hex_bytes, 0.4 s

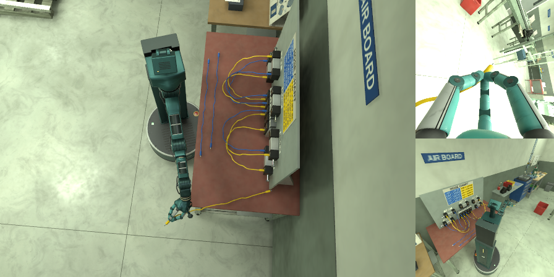R -157 1953 134, -59 50 -64, -80 -44 40, 0, tips 0 -10 154, 5 3 152, -8 5 154. Base. Camera 2122, 3 95 30, 100 -3 0

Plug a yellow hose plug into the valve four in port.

6A39EC72287C80A7D4FFF800800800800800800800800800800800800
